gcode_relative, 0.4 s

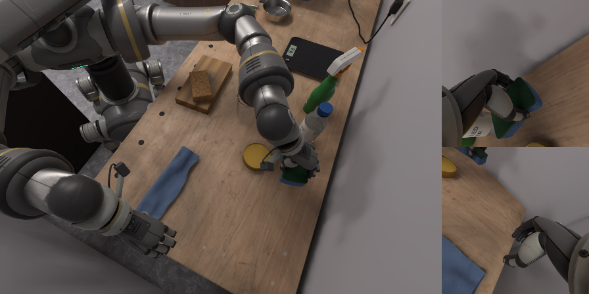R 839 129 102, 0 0 -100, 71 70 0, 39, tips 12 14 105, 18 65 105, 3 66 105, -10 66 102, -23 68 92. L 807 491 77, 0 0 -100, -57 -82 0, 46, tips 14 -10 105, 17 -68 106, 3 -67 105, -11 -65 102, -24 -65 92. Camera 925 237 632, -40 15 -90, 32 95 1

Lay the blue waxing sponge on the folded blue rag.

T1 G91 G1 X0.0 Y-0.1 Z0.0 A0.0 B0.0 C0.0 S39.6
T2 G91 G1 X-1.2 Y-6.9 Z1.1 A-0.2 B0.1 C-0.3 S32.7
T2 M100 (thumb) 0.0 1.5 0.1
T2 M100 (index) 0.0 -1.8 0.1
